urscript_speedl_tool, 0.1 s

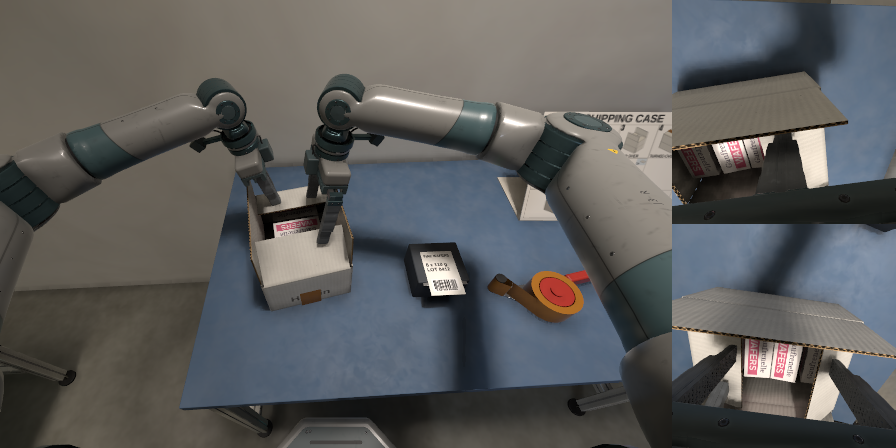R -41 497 440, -20 98 -6, 22 -1 -98, 128. L -149 523 513, 20 98 5, -22 -1 98, 0. Base. Head 0 50. Camera 1457, 0 77 64, 100 0 0

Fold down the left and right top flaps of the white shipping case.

speedl(in_tool([0.022, -0.037, 0.085, 0.00, 0.00, 0.00]), a=5) # right
rq_move(0) # right
speedl(in_tool([0.012, -0.004, 0.054, 0.00, 0.00, 0.00]), a=5) # left
rq_move(255) # left
set_base([0.000, 0.000, 0.00])
set_head([0.00, 0.00])
